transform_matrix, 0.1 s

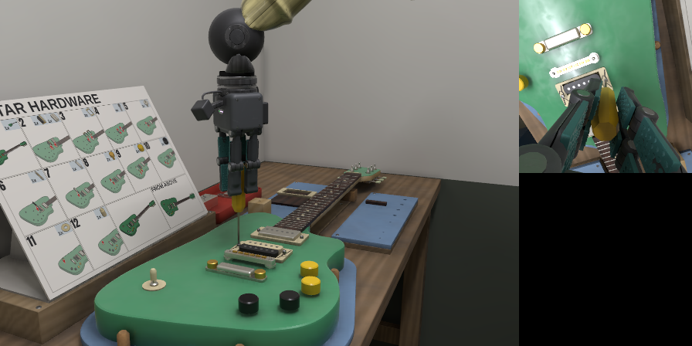R 767 -181 165, 0 0 -100, 73 -68 0, 20. Base. Camera 469 568 379, 32 -92 -24, -94 -33 0
matrix: 0.685 0.729 0.000 0.767 0.729 -0.685 -0.001 -0.181 -0.001 0.000 -1.000 0.165; gripper: 0.020
base: 0.000 0.000 0.000

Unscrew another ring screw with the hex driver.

matrix: 0.682 0.732 -0.003 0.767 0.732 -0.682 0.000 -0.182 -0.002 -0.002 -1.000 0.163; gripper: 0.000
